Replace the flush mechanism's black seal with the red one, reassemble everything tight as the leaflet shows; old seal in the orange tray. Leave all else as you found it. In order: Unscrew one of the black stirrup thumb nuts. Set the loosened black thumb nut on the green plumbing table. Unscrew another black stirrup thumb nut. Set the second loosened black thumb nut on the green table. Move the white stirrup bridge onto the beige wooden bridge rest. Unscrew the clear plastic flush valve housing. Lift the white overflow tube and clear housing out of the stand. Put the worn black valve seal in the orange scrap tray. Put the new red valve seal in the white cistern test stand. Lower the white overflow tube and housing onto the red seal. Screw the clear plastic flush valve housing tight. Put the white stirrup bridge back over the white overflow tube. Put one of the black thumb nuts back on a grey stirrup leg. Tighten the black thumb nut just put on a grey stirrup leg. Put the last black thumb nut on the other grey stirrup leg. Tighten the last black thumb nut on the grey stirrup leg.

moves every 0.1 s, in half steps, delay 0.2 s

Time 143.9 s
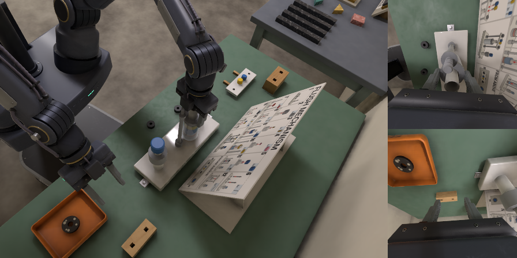C559 R463665298544583466561500579055e391561345 L511660355500600500570500429057e473584421

hold
L498486502
L498462502
L498430500
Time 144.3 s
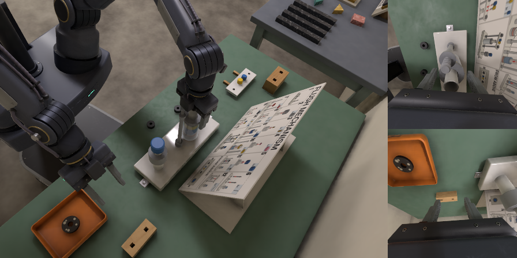C559 R463665298544583466561500579055e391561345 L511660355500600500569500428071e473584420

L496408500
L498398502
L502408506
L512434518500498502500
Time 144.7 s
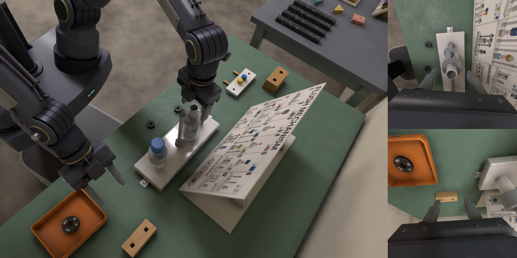C559 R463665298544583466561500579055e391561346 L511647355500600500569500428069e470581421

L526474536
L542512556500496500504
L554538572500494498500
L560548580500494500500
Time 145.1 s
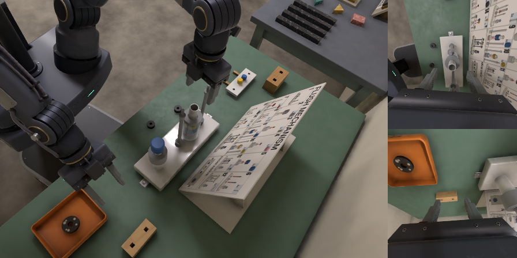C559 R463665298544583466561500579055e391561346 L514633359500600500569500428069e469579422

L560550580500494500500
L558552578500494500500
L556552578500494498500
L558552578500494498500
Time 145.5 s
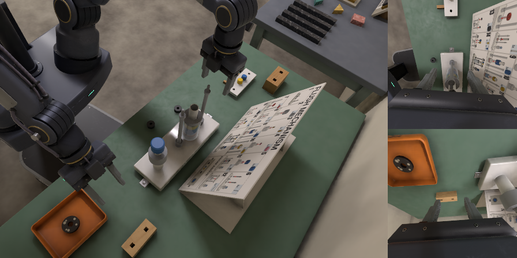C559 R463665298544583466561500579055e391561345 L526641374500600500572500431072e472581430

L556550578500494500500
L558550580500494500500
L560548582
L560548582500496498500
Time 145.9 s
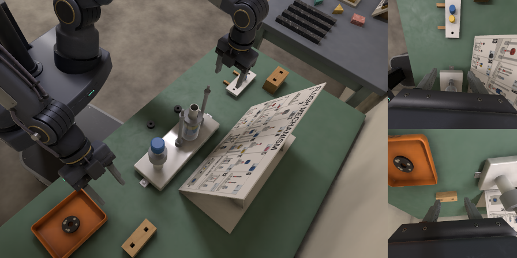C559 R463665298544583466561500579055e391561345 L539652390500600500575500434073e477585437

L560550582500494498500
L558552578500494500500
L550554568500494500500
L536554550
